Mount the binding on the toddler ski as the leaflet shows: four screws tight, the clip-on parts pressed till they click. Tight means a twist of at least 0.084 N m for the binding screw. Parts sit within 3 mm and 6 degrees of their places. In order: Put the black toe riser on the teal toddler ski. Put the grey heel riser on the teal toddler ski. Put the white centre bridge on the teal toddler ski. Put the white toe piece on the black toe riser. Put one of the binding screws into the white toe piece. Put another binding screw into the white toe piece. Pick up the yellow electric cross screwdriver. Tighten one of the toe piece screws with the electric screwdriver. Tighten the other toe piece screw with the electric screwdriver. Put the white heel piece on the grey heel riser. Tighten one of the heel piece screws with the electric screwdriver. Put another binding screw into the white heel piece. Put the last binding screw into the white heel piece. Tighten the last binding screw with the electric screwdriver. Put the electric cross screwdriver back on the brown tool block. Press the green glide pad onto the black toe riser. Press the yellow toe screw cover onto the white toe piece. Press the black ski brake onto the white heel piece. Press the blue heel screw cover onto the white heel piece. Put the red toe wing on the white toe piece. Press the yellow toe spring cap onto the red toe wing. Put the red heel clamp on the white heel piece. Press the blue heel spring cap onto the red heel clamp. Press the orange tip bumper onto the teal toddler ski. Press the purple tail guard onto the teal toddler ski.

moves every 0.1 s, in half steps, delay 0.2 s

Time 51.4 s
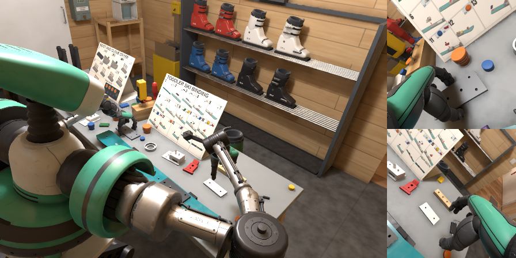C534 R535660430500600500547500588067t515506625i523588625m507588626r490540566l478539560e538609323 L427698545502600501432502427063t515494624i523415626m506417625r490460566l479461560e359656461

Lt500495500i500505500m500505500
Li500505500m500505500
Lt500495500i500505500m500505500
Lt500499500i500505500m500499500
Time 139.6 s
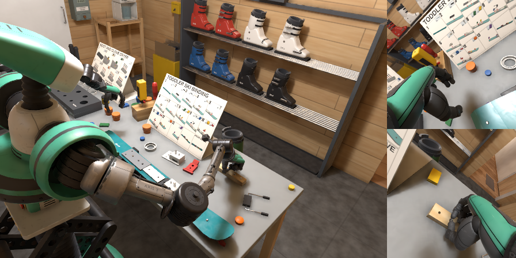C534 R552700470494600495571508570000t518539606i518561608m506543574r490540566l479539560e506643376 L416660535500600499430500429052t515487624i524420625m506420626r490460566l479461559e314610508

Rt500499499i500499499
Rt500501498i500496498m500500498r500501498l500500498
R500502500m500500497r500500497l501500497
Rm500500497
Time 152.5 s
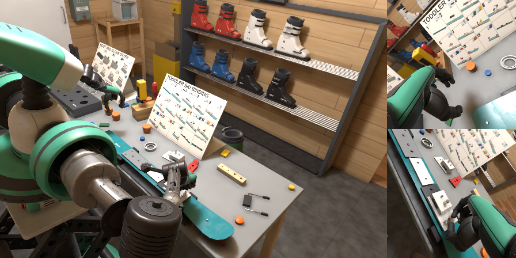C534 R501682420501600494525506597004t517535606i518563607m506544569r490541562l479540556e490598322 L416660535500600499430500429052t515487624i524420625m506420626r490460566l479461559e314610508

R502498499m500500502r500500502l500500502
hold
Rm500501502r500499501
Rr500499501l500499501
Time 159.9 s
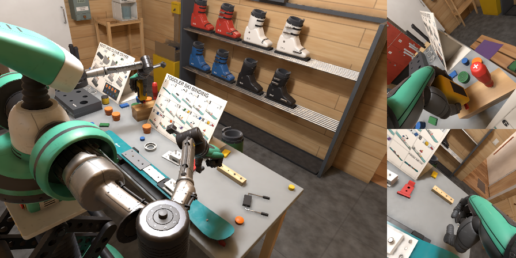C534 R523660429500600500570500571007t517532607i518563608m506544574r490540566l479539559e496607327 L441662587500600500558500419038t515480625i521427625m504427625r488432622l472430609e381618524

Lt503464487i499523494m501515496r500502500l500502500
hold
hold
R500482496 L500478500
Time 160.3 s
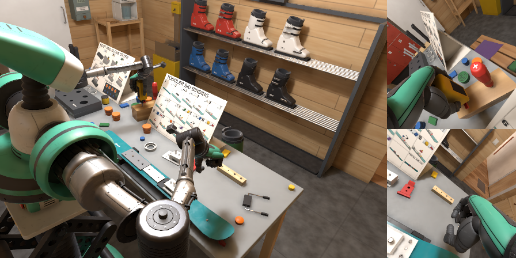C534 R523660429500600500570500571007t517532607i518563608m506544574r490540566l479539559e496607327 L441662587500600500558500418036t516478624i521427625m504427626r487433622l472432609e381618524

R500464488500502500500 L500456500
R504458462500508500500 L500436500
R509464433498514501500 L499426498
R514474410500520500500e420416452 L499420498e509460499
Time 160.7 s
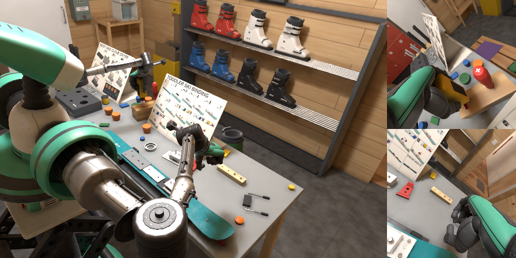C534 R523656428500600500571500570007t517532607i518563608m506544574r490540566l479539559e495605326 L441657587500600500558500419036t515478624i521427626m504427626r488434622l472432609e382617524

R515484400500522500500 L501416497
R516490395501522502500 L503406493500502500500
R516492395499522503500 L506400484500508500500
R519490396500522500500 L514424463500520500500
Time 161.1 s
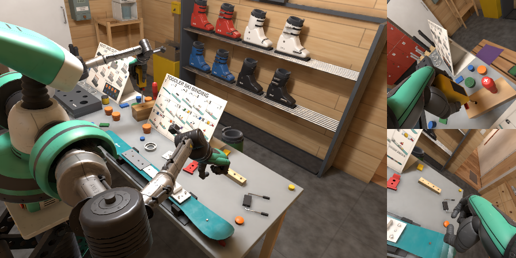C534 R526651409501600500580500559007t517532607i518563608m506544574r490540566l479539559e479589316 L441641587500600500558500418036t515478624i521427626m504427626r488434622l472432609e383609523

R517490397500520500500 L524460440500532500500
R516490402498520501500 L528486428498538501500e463502509
R515490412498518501500e438504485 L529494427498540501500
R512494433498514501500e458522482 L531498426500540500500
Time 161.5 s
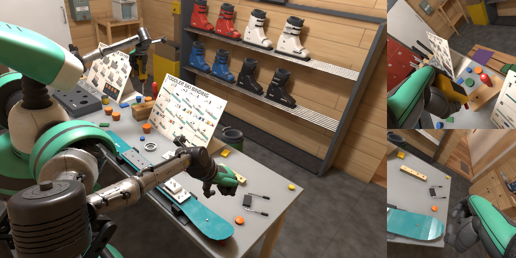C534 R530649387500600501589500546007t517532607i518563608m506544574r490540566l479539559e459579311 L445628578500600500543500410036t515478624i521427626m504427626r488434622l472432609e381604524

R507496455499510498500e474518488 L533498425500540500500
R504498476 L531500426498540501500
L529498427498540501500
L528498428498538501500
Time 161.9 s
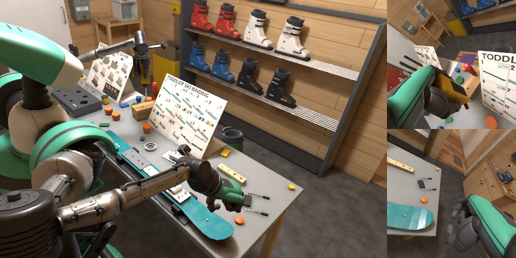C534 R532648375500600500593500538007t517532607i518563608m506544574r490540566l479539559e449581308 L451628562500600501516501401036t515478624i521427626m504427626r488434622l472432609e375605525

L529498427497538499500t502464487m500515495
L531498426499540498500
L528498425500540500500
L528496425500540500500e500498500
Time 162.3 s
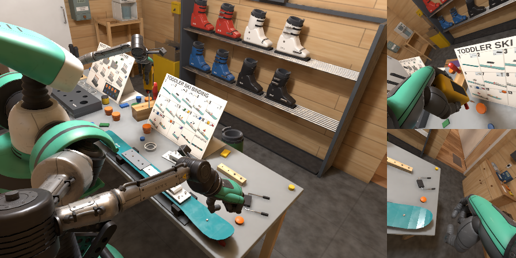C534 R532648375500600500593500538007t517532607i518563608m506544574r490540566l479539559e448581308 L457628547499600501487501401036t515478624i521428626m504427626r488434622l472432609e374607526

L529496427498540501500
L529496427498538501500
L529498427499538498500
L529498427499540498500
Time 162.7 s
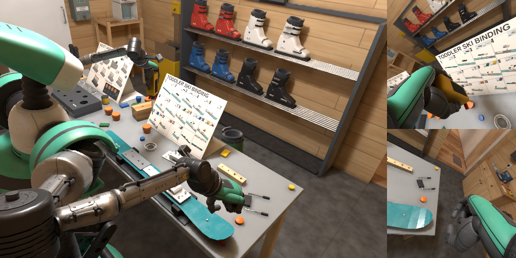C534 R532648375500600500593500538007t517532607i518563608m506544574r490540566l479539559e448581308 L463628531499600501459501409036t515478624i521428626m504427626r488434622l472432609e374607525

L529496427500540500500
L529496427500538500500
L529498427500538500500e523498495
L528498425500540500500e518494495
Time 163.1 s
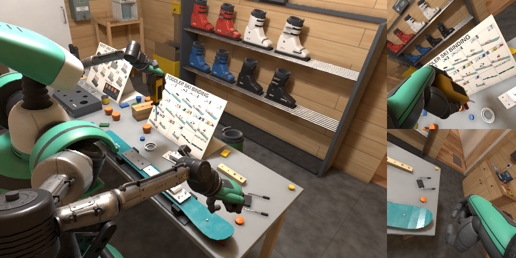C534 R532648375500600500593500538007t517532607i518563608m506544574r490540566l479539559e448581308 L470628516500600502435501424036t515478624i521428626m504427626r488434622l472432609e378608525

L528498425500540500500e526502493
L529496427499540498500e528502492
L529498427497538499500
L528496428500538500500
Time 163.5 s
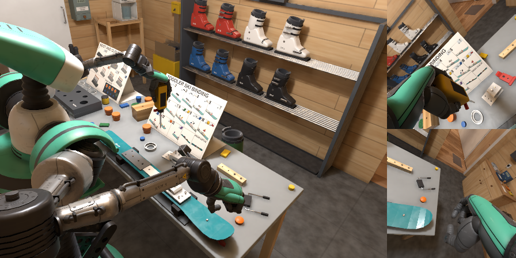C534 R532648375500600500593500538007t517532607i518563608m506544574r490540566l479539559e448581308 L476628501500600502416501445036t515478624i521428626m504427626r488434622l472432609e383608523

L528496428500540500500
L528498425500540500500
L528498425499538498500
L528498425499538498500
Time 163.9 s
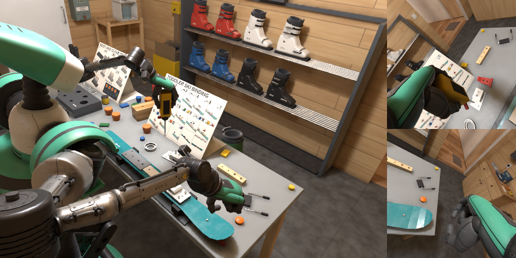C534 R532648375500600500593500538007t517532607i518563608m506544574r490540566l479539559e448581308 L482628485500600502404500472036t515478624i521428626m504427626r488434622l472432609e390609521

L529496427500540500500
L529496427500540500500e540498477
L528498428499538498500e539498475
L528498428499538498500e539500473
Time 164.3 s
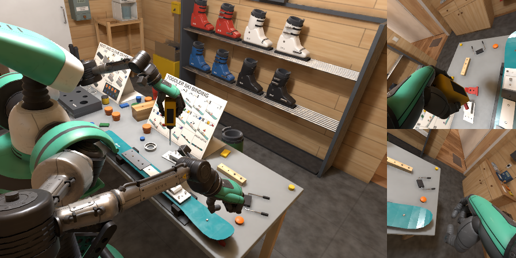C534 R532648375500600500593500538007t517532607i518563608m506544574r490540566l479539559e448581308 L488628470500600502400500500036t515478624i521428626m504427626r488434622l472432609e399610517

L527498426500540500500
L528498425500540500500
L528498425499538498500
L529496427499538498500
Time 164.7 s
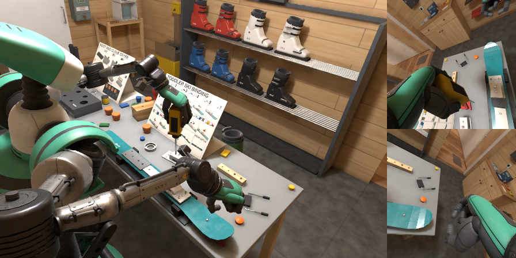C534 R532648375500600500593500538007t517532607i518563608m506544574r490540566l479539559e448581308 L494628455501600502404500528036t515478624i521428626m504427626r488434622l472432609e408610511

L528498428501538497500
L528506428499540498500e541498453
L526520429500538500500e533484458
L521548444502530499500e519478474
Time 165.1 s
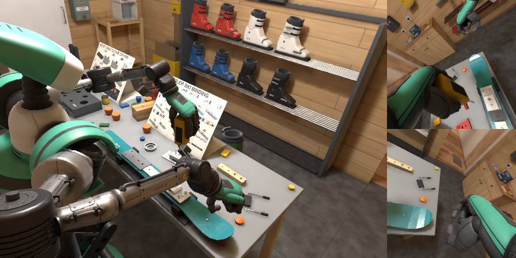C534 R532648375500600500593500538007t517532607i518563608m506544574r490540566l479539559e448581308 L501628439502600501416501554036t515478624i521428626m504427626r488434622l472432609e417610502

L516572462501520497500e508484490
L508568483499510498500e498490501
L501550497e496490505
L498522504e496490505
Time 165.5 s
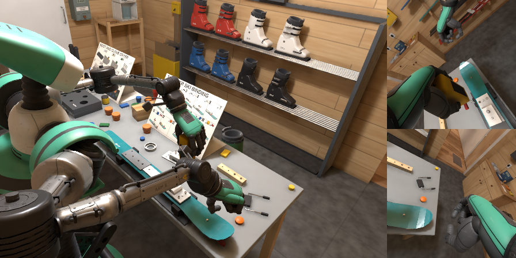C534 R532648374500600500593500538007t517532607i518563608m506544574r490540566l479539559e448581308 L505640428502600502428500570036t515478624i521428626m504427626r488434622l472432609e422607495

L497508502e498498504
Le498498504
hold
hold
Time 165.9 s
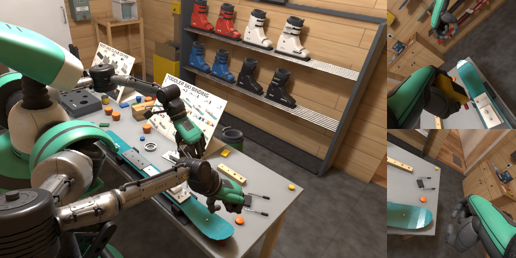C534 R532648375500600500593500538007t517532607i518563608m506544574r490540566l479539559e448581308 L505644428502600501429501570036t515478624i521428626m504427626r488434622l472432609e422606496

hold
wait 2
R497498499 L499496498
hold
hold
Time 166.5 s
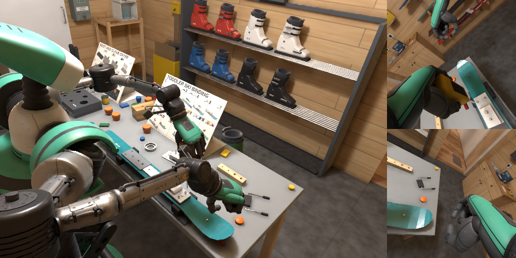C534 R532648375500600500593500538007t517532607i518563608m506544574r490540566l479539559e448582308 L505644428502600501428501570036t515478624i521428626m504427626r488434622l472432609e422606496

hold
L497502499497500502500
L498508497495500503500e500498500
L499512498e498494501
L499508498e501486497
L497504499e500492500
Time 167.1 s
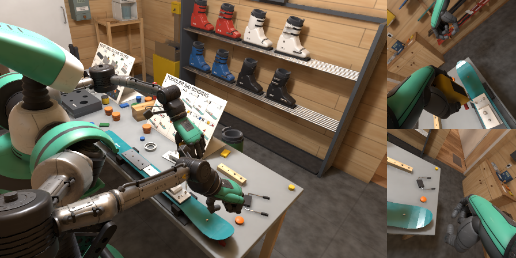C534 R532648375500600500593500538007t517532607i518563608m506544574r490540566l479539559e448581308 L505645428501600499428501570036t515478624i521428626m504427626r488434622l472432609e422606496

Le500496500
hold
hold
hold
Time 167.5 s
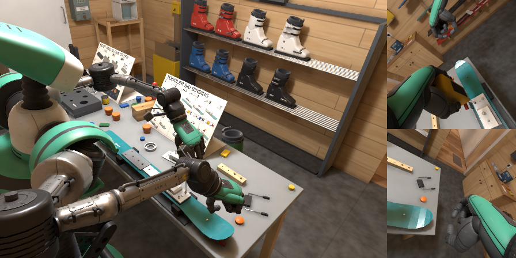C534 R532648374500600500593500538007t517532607i518563608m506544574r490540566l479539559e448581308 L504647428500600499428501570036t515478624i521428626m504427626r488434622l472432609e421605496

L500502500
L500508500498502501500
L500512500
L498514501
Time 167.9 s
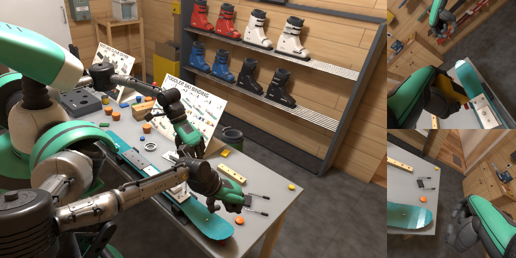C534 R532648375500600500593500538007t517532607i518563608m506544574r490540566l479539559e448581308 L505648428501600499428501570036t515478624i521428626m504427626r488434622l472432609e421605496

L498516501
hold
L500516500
hold
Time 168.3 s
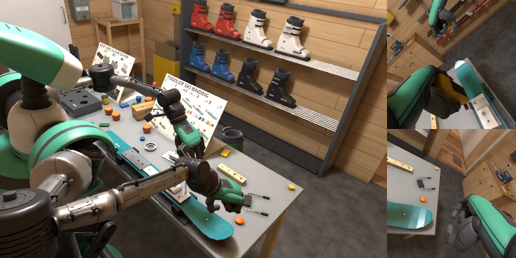C534 R531647374500600500593500538007t517532607i518563608m506544574r490540566l479539559e448581308 L504648428501600498429502570036t515478624i521428625m504427626r488434622l472432609e421606496

L500516500
L500516500501502502500
hold
hold
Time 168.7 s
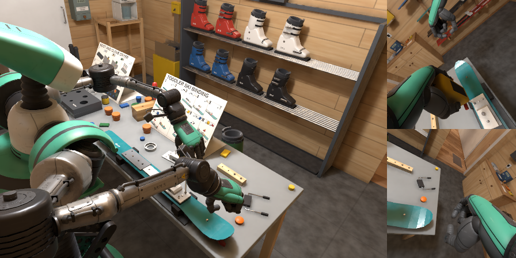C534 R531648375500600500593500538007t517532607i518563608m506544574r490540566l479539559e448581308 L505648428501600498429502570036t515478624i521428625m504427626r488434622l472432609e422606496

hold
L498516501
hold
hold
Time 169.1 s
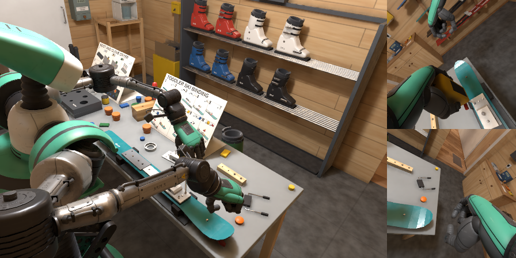C534 R531648374500600500593500538007t517532607i518563608m506544574r490540566l479539559e448581308 L505648427500600498429502571036t515478624i521428625m504427626r488434622l472432609e422606496

hold
L500516500
L500516500501502502500
hold
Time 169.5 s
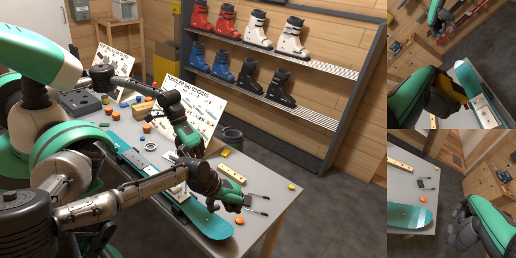C534 R531648374500600500593500538007t517532607i518563608m506544574r490540566l479539559e448581308 L504649428501600498429502571036t515478624i521428625m504427626r488434622l472432609e422606496

hold
L501516502
hold
L498516501
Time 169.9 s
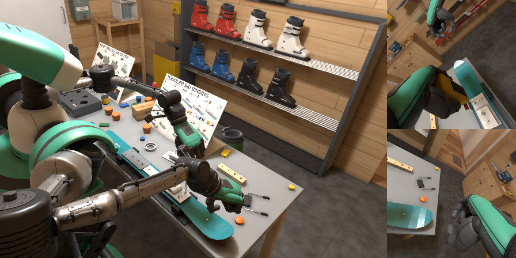C534 R531648374500600500593500538007t517532607i518563608m506544574r490540566l479539559e448581308 L505649427500600498430501571036t515478624i521428625m504427626r488434622l472432609e422606496

hold
hold
L500516500500502500500
hold
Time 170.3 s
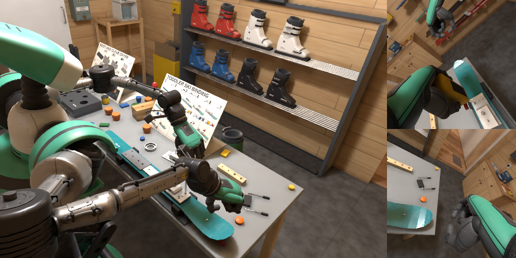C534 R531648374500600500593500538007t517532607i518563608m506544574r490540566l479539559e448581308 L504649428500600498430502571036t515478624i521428625m504427626r488434622l472432609e422607496

hold
Lt501465487m501515494
L500516500501502502500
Lt497465487
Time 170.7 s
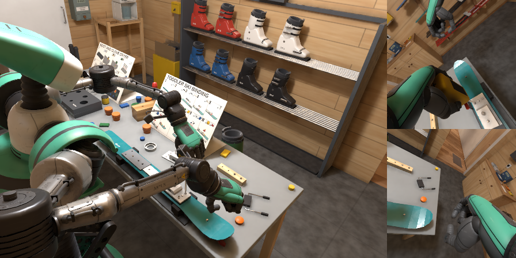C534 R531648375500600500593500538007t517532607i518563608m506544574r490540566l479539559e448581308 L505650428501600498430502572035t518478624i520427626m503428626r488435622l472432609e422607496

Lt492465487m501512496
hold
L502498499500500500500t484464487i502524493m501508497
Lt482464487
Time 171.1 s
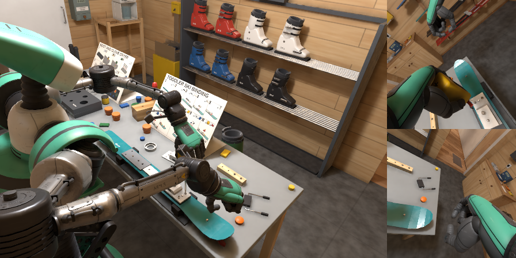C534 R531647375500600500593500538007t517532607i518563608m506544574r490540566l479539559e448581308 L505650428501600498429502571033t527478624i518427625m503433624r488435622l472432609e422607496

hold
Lt481464486
hold
L499500498500502500500
L499500498500490500500
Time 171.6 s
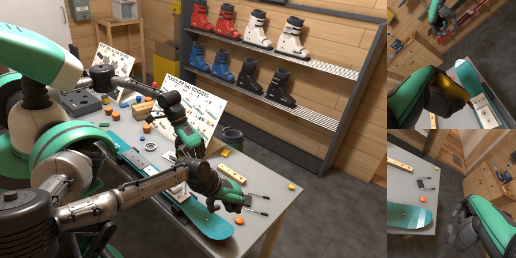C534 R532648375500600500593500538007t517532607i518563608m506544574r490540566l479539559e448581308 L505650428500600498428502569034t526478624i519427625m503432624r488435622l472432609e422606496

L499500498500480500500
L500500500499474498500
L502500499499472498500
L503498501500470500500
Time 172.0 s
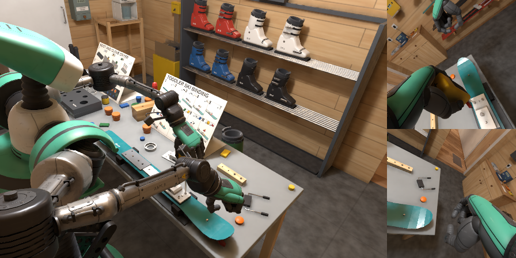C534 R532648375500600500593500538007t517532607i518563608m506544574r490540566l479539559e448581308 L505650428500600498420501560035t521479624i519427625m503431625r488435622l472432609e421605497

L501498502500472500500t489464486i501523493m502512496e498472497
L500496500500472500500r500506498
L500496500502474499500t493465487m501514495e503490493
hold
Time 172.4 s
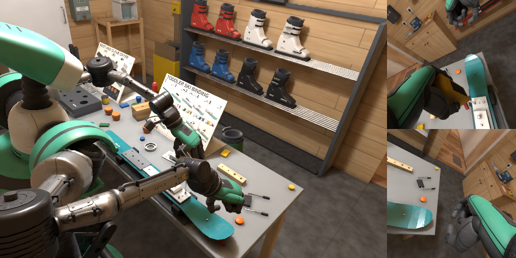C534 R532648374500600500593500538007t517532607i518563608m506544574r490540566l479539559e448581308 L505650428501600498408502540036t513478624i522428626m505428625r487433622l472432609e421600497

Lt498465488i499521494m500516495r500498501
L498496501500502500500
Lt500465488r500497501
hold
L499494503500502500500t501465488r500499500
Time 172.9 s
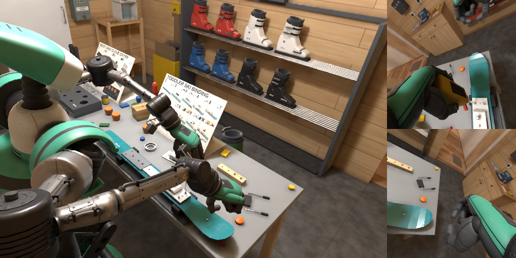C534 R532648374500600500593500538007t517532607i518563608m506544574r490540566l479539559e448581308 L505650428501600498405502530036t509478624i523429625m505427626r487436621l472432609e421598496

L499492503500496500500t502465488m500515495r500501499
L500490500500490500500
L499490498500484500500t503465488r501503499
L499488498500482500500
L497488499500480500500t506465488
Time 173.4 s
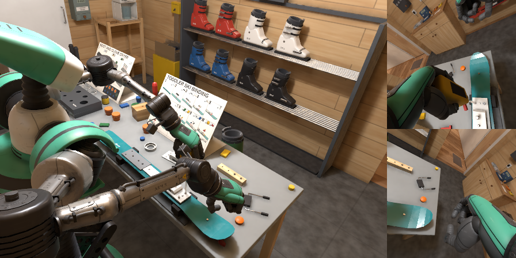C534 R532648375500600500593500538007t517532607i518563608m506544574r490540566l479539559e448581308 L505649428501600499404501526036t509479624i523429625m506427626r487436621l472432609e421598495

L497492499500480500500t509465488r500501500
hold
Lt509464488i497519494
Lt509464488i497520494m498516495r500499500
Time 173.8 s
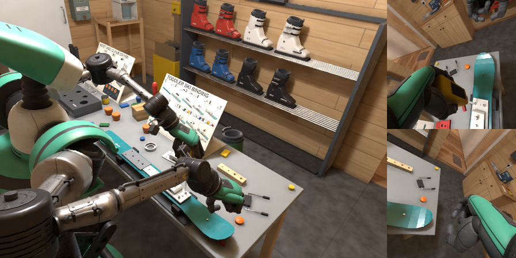C534 R532648374500600500593500538007t517532607i518563608m506544574r490540566l479539559e448581308 L505648428501600498401502512035t508478624i523430625m506427626r488437621l472432609e422595494

hold
L499494498
L499480498500498500500t508464487
L497470499500502500500
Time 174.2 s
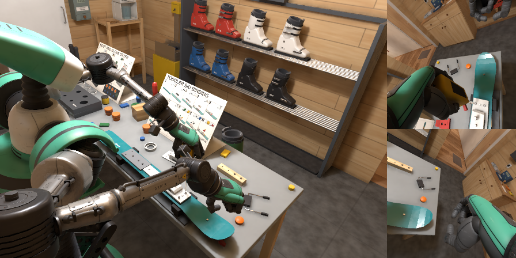C534 R532648375500600500593500538007t517532607i518563608m506544574r490540566l479539559e448581308 L505648428501600499401502511036t511479624i522429625m505427626r488438621l472432609e422595494

L495472496502514499500
L491480494502526499500
L488488489500534500500
L486492490500536500500e494512513
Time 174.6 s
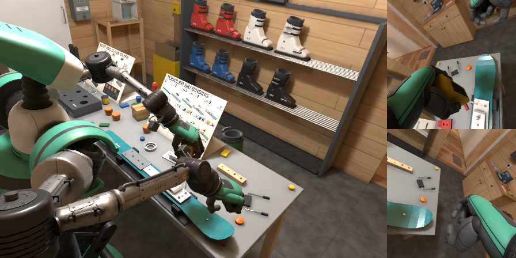C534 R532648374500600500593500538007t517532607i518563608m506544574r490540566l479539559e448581308 L505644427502600499401502515036t515479624i521428626m504428626r488438620l472432609e421594494

L485494488500538500500e496512509
L487494487500538500500e499512506
L487494487500538500500
L485496488501538502500
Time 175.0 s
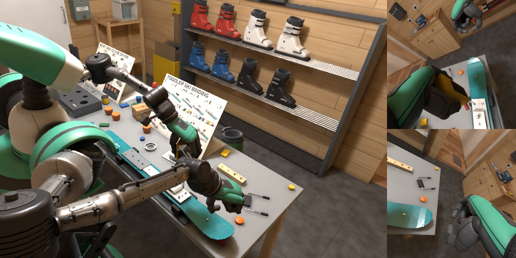C534 R532648375500600500593500538007t517532607i518563608m506544574r490540566l479539559e448581308 L502642425502600499408502539036t515479624i521428626m504428626r488438621l472432609e420597496

L485494488500536500500e499506503
L488498489500532500500e500498500
L494508494500520500500e500502500
L495516496500512500500e503508498
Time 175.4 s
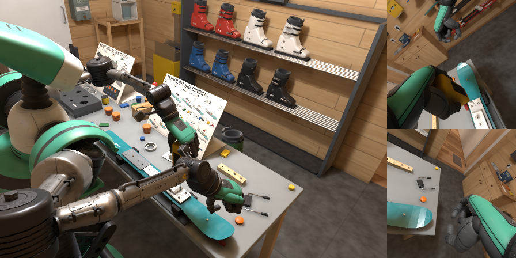C534 R532648375500600500593500538007t517532607i518563608m506544574r490540566l479539559e448581308 L499641422501600499422501563036t515479624i521428626m504428626r488438621l472432609e420599497

L496512498
hold
hold
L502506503498500501500
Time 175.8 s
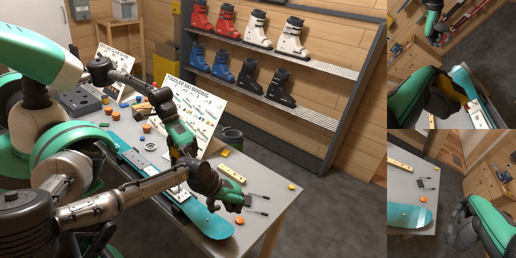C534 R532648374500600500593500538007t517532607i518563608m506544574r490540566l479539559e448581308 L498644421501600499430502571036t515479624i521428626m504428626r488438621l472432609e420600497

L503514505497500502500
L503514505
L501508502
L500504500
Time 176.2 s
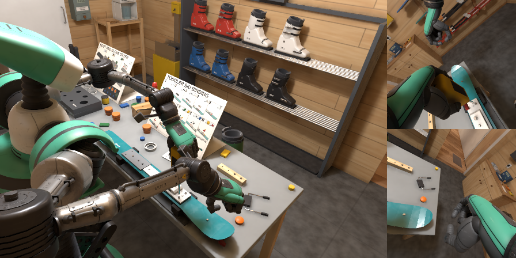C534 R532648374500600500593500538007t517532607i518563608m506544574r490540566l479539559e448581308 L499646422500600498430502571036t515479624i521428626m504428626r488438621l472432609e420602497

hold
hold
hold
L500500500
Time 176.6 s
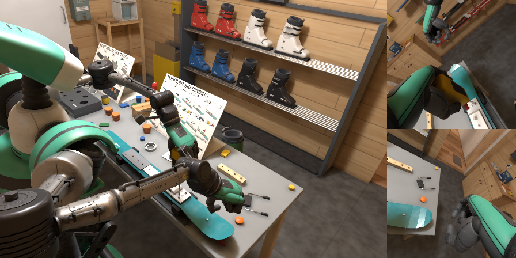C534 R532648374500600500593500538007t517532607i518563608m506544574r490540566l479539559e448581308 L499647422500600497429502571036t515479624i521428626m504428626r488438621l472432609e421603497

L500504500
L500510500i499522493r500500501
L498512501
L498514501
Lr499496501
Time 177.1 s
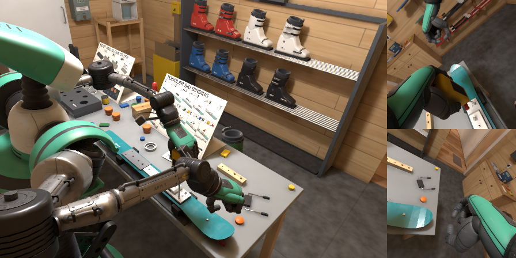C534 R532648374500600500593500538007t517532607i518563608m506544574r490540566l479539559e448581308 L499648422501600497429502571036t515479624i521428626m504428626r488438621l472432609e421603497

L500516500
hold
L500514500501502502500t503464488m501514495r500501499
Lt502464488r501503499
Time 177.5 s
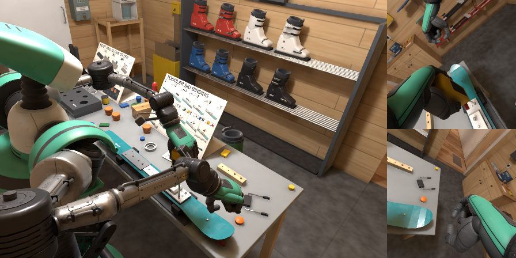C534 R531648375500600500593500538007t517532607i518563608m506544574r490540566l479539559e448581308 L499648422501600497429503571036t516479624i521428625m504428625r487435622l472432609e421604497

L498516501
Lm500513495r501503499
Lr500501500
L501514502
